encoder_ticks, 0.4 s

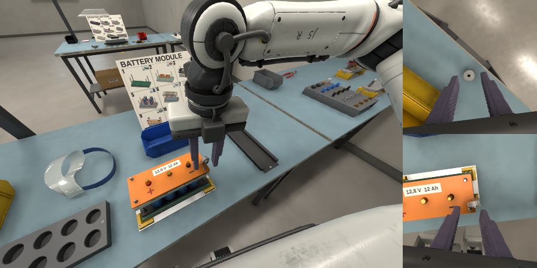R joints 113 31 -89 121 -67 90 -86, 324 -84 139, 0 0 -100, -8 -100 0, 37. L joints 114 68 -124 45 -74 88 -54, 437 667 56, 0 -1 -100, 47 88 -1, 41. Torso joints 305. Base. Camera 148 -22 426, 67 -20 -71, -28 -96 0
3332,2405,1030,3423,1286,3076,1071,37,3340,2818,633,2557,1201,3049,1435,41,305,0,0,2048

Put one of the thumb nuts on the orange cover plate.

3332,2405,1030,3423,1286,3076,1070,37,3327,2821,633,2565,1199,3029,1443,41,305,0,0,2048
